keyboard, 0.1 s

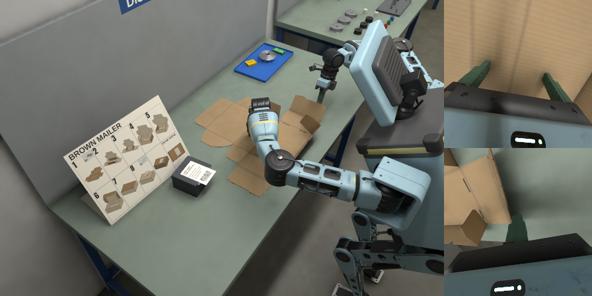R 431 1029 1287, -15 97 -21, 56 26 79, 0. L 156 1086 1105, 10 99 13, 81 0 -59, 110. Base. Camera 1102, -1 72 70, 100 2 0

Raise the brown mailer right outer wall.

R> a3 f7 s5 k3 j2
